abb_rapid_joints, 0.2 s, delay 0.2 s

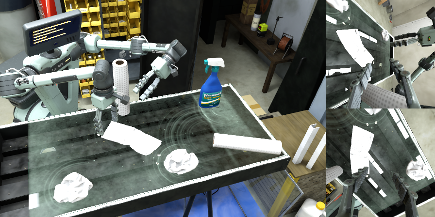R joints 136 36 -120 66 -57 104 -152, 595 -284 1084, 0 0 -100, -7 -100 0, 74. L joints 97 11 -61 44 -51 95 -152, 622 -77 1101, -29 -79 -53, -18 -50 85, 56. Torso joints 274. Camera 1117 -935 1903, -31 68 -67, 89 45 4
T_ROB_R: MoveAbsJ [135.5,35.7,-120.1,65.9,-57.1,104.1,-151.5], vmax, fine, tool0;
T_ROB_R: g_MoveTo 74.0;
T_ROB_L: MoveAbsJ [97.4,10.6,-60.9,44.2,-51.3,95.0,-151.9], vmax, fine, tool0;
T_ROB_L: g_MoveTo 55.5;
Set_torso [273.7];

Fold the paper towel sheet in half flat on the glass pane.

T_ROB_R: MoveAbsJ [135.9,35.7,-119.9,64.8,-57.2,105.4,-152.3], vmax, fine, tool0;
T_ROB_R: g_MoveTo 116.0;
T_ROB_L: MoveAbsJ [98.4,10.0,-60.7,42.6,-51.2,96.1,-151.9], vmax, fine, tool0;
T_ROB_L: g_MoveTo 115.8;
